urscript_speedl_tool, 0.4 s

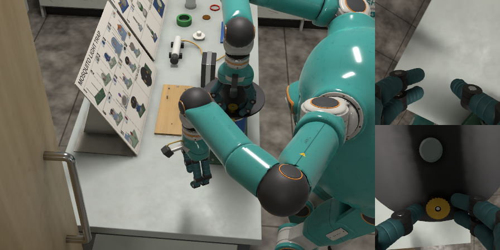R 127 927 1032, 0 100 0, 99 0 -14, 33, tips 0 -25 145, 12 23 146, -12 26 147. L 24 989 850, 0 100 0, -40 0 91, 30, tips 0 24 145, 12 -23 146, -12 -23 146. Base. Camera 1140, 1 69 72, 100 -1 0

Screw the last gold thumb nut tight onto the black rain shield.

speedl(in_tool([0.000, 0.001, 0.000, 0.00, 0.00, 0.00]), a=5) # right
rq_move(188) # right
set_thumb([0.000, 0.002, 0.002]) # right
set_index([0.000, -0.010, 0.000]) # right
set_middle([0.000, -0.004, -0.001]) # right
speedl(in_tool([0.000, 0.000, 0.000, 0.00, 0.00, 0.00]), a=5) # left
rq_move(195) # left
set_thumb([0.000, 0.000, 0.000]) # left
set_index([0.000, 0.000, 0.000]) # left
set_middle([0.000, 0.000, 0.000]) # left
set_base([0.000, 0.000, 0.000])
